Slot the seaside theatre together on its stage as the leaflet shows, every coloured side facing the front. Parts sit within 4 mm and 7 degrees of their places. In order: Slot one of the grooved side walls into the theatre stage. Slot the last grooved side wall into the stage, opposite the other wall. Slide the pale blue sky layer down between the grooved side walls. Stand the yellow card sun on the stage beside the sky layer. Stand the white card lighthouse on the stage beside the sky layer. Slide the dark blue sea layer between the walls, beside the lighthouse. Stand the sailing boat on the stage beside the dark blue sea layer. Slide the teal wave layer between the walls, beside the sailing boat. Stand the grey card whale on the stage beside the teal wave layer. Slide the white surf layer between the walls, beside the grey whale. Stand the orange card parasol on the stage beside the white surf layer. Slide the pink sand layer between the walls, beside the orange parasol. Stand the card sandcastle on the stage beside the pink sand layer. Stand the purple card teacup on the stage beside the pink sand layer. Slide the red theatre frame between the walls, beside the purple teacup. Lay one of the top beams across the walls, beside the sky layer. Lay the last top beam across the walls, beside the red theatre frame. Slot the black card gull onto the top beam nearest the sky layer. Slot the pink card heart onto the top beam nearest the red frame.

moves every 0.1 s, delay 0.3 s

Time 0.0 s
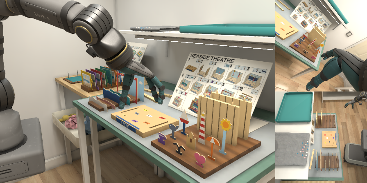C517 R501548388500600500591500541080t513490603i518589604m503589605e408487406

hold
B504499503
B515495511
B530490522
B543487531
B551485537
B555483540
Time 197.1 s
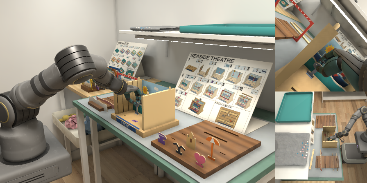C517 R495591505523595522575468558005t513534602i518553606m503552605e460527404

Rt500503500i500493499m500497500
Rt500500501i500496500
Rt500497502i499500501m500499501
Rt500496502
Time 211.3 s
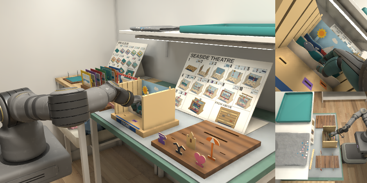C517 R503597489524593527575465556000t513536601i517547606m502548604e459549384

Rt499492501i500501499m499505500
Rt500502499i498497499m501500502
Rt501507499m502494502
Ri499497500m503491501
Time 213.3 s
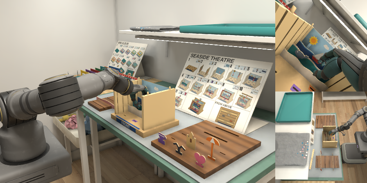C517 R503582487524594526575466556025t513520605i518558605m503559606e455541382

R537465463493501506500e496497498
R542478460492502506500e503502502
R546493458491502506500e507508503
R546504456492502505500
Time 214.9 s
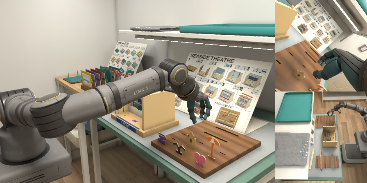C517 R548577424511599509580486558026t512520605i518558606m503559606e452550376

R506517485e501509500
R502514495
R501509499
hold
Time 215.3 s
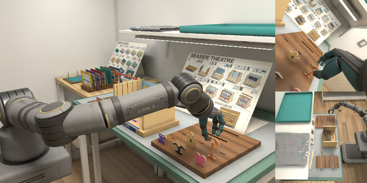C517 R554584411511599509580486558026t512520605i518558606m503559606e454556376

hold
R500500501
hold
hold
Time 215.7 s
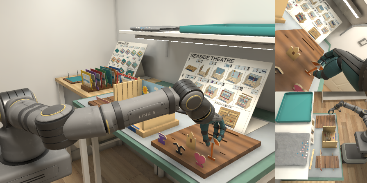C517 R554587410511599508580486558026t512520605i518558606m503559606e454558376

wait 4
R500500501
hold
hold
hold
Rt501511500i500491500m500490500
Rt502516499i500492500
Ri500492500m500490500
Ri500493500
hold
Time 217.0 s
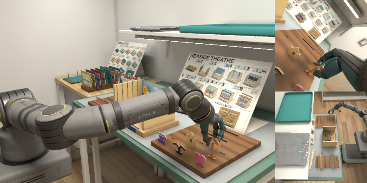C517 R554588411511599508580486558017t513525605i518554606m503554606e454558376

Rt500503499m500498499
Rt499504498i499496498m500497498
Rt499506498i499496498
Rt499507497m501497497
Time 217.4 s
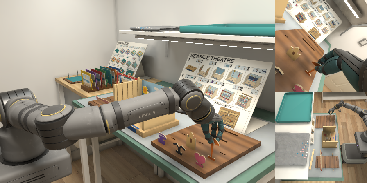C517 R554587411511599508580486558001t514534604i518547606m503548606e454558376

Rt499509497m501497498
Rt500510497
Rm500497500
hold
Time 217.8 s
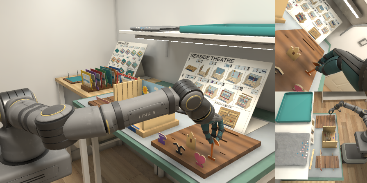C517 R554588411511599508580486558000t513535604i517547605m503547605e454558376

R500499501
R500498501
R500497501
R500494501
R500491501
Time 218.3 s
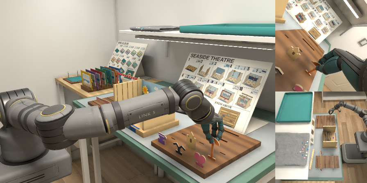C517 R554587411511599508580486558000t513536604i517548606m504548606e454558376

R500488501
R500488500
R500491500
hold
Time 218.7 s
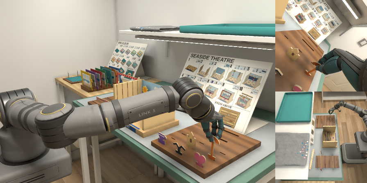C517 R554586411511599508580486558000t513536604i517548606m504548606e454557376

hold
hold
R498492508499500499500
R496482518
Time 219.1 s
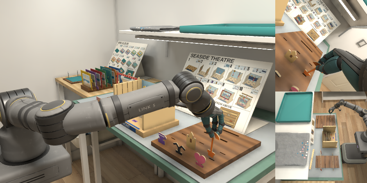C517 R554583411511599508580486558000t513537604i517548606m504548606e454555377

R491472531498499499500e500485503
R487466540e500480505
R482462547499499499500e499478505
R479461550e498476506
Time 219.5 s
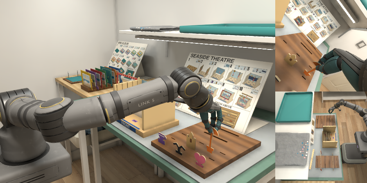C517 R553579414512599507580486558000t513537604i517548606m504548606e454554377

R476462552500500499500e497475507
R474464552e499474510
R471465553e499475512
R469466552e499475513
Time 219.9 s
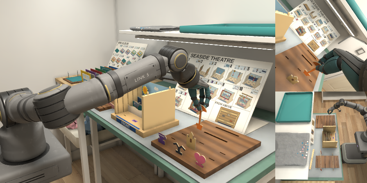C517 R547566430513599506580486559000t513537604i517548606m504548606e454546378

R466469551e498475514
R464471551e498475515
R461474551e497476516
R459478550e496477516
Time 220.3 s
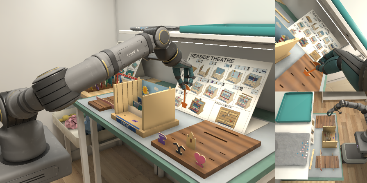C517 R537554449514599506580486559000t513537604i517548606m504548606e453537382

R455486549499499500500e494478515
R453496546498499498500e493480513
R455516538496498496500
R460535529494497495500
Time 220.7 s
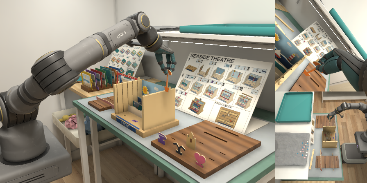C517 R524545466514599506580486559000t513537604i517548606m504548606e452528387

R471552517494496495500
R481559507494497496500e498500496
R490559501496497497500e502504496
R495553500497498498500e504506498
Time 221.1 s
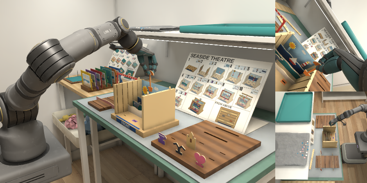C517 R509552479519598501577485562000t513537604i517548606m504548606e449522391

R498544500e505506500
R499535500
R500525499
R500519499
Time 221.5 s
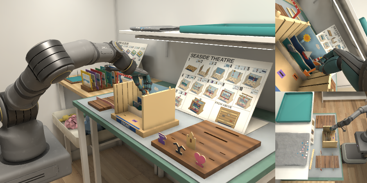C517 R505572480522597496575485564000t513537604i517548606m504548606e449523390

R500514500
R500511500
R500508500
hold
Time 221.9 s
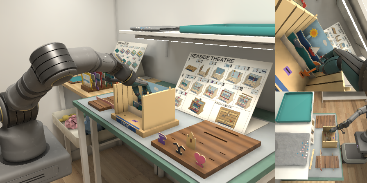C517 R505581480522597496575485565000t513537604i517548606m504548606e450524390

hold
hold
R501499500
hold
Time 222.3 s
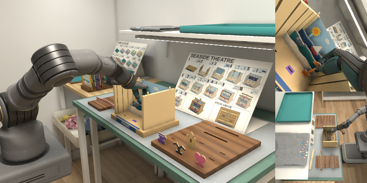C517 R505583480522597496575485565000t513537604i517548606m504548606e451525390

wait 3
R501500500
R502500500
R502501500
R501502501
hold
R500502501
R500502501
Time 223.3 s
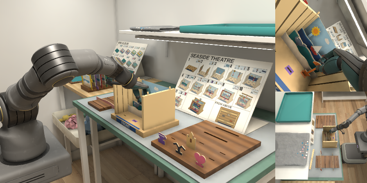C517 R505583480522597496575485565000t513537604i517548606m504548606e451525390

R499502501
R500502499503499501500
R502503496505499502500
R503504494507498503500
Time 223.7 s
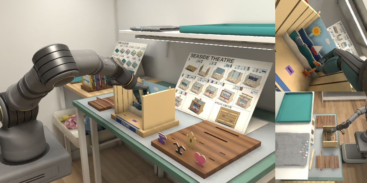C517 R505584480522597496575485565000t513537604i517548606m504548606e452525391

R504504494507499504500
R504504495506499504500
R503503496505500503500
R502503497
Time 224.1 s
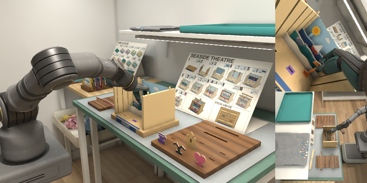C517 R506585479521598501574484565000t513537604i517548606m504548606e451527388

R501502499
hold
hold
hold
